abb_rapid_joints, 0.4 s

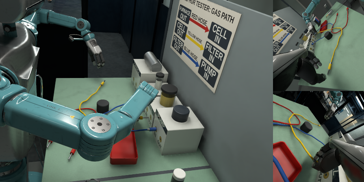R joints 92 32 -84 86 102 -54 -48, 567 -50 59, 16 6 -99, -3 100 5, 8, tips 15 33 124, 21 55 125, 4 56 125. L joints 76 98 -66 121 111 -49 -45, 428 366 108, 16 4 -99, -52 85 -5, 29, tips 15 -25 124, 21 -68 126, 4 -69 125. Torso joints 206. Base. Camera 325 -806 656, 25 82 -51, 97 -22 11
T_ROB_R: MoveAbsJ [92.0,31.5,-84.3,85.8,102.3,-53.5,-48.1], vmax, fine, tool0;
T_ROB_R: g_MoveTo 7.8;
T_ROB_R: Set_thumb [15.3,32.8,124.3];
T_ROB_R: Set_index [21.3,54.8,125.1];
T_ROB_R: Set_middle [3.9,56.5,125.3];
T_ROB_L: MoveAbsJ [75.5,97.8,-66.3,121.5,111.3,-48.8,-45.5], vmax, fine, tool0;
T_ROB_L: g_MoveTo 28.7;
T_ROB_L: Set_thumb [15.0,-24.8,124.1];
T_ROB_L: Set_index [20.9,-68.3,125.7];
T_ROB_L: Set_middle [3.8,-68.7,125.3];
Set_torso [205.7];
Set_base [0.0,0.0,0.0];

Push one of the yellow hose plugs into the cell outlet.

T_ROB_R: MoveAbsJ [91.9,31.1,-83.9,84.5,103.0,-54.1,-49.5], vmax, fine, tool0;
T_ROB_R: g_MoveTo 0.0;
T_ROB_R: Set_thumb [16.3,44.5,121.0];
T_ROB_R: Set_index [20.6,47.1,122.0];
T_ROB_R: Set_middle [4.4,53.0,124.0];
T_ROB_L: g_MoveTo 28.8;
T_ROB_L: Set_thumb [15.3,-24.7,124.2];
T_ROB_L: Set_index [21.0,-68.2,125.7];
T_ROB_L: Set_middle [3.8,-69.3,125.2];
Set_base [-0.1,0.0,0.0];
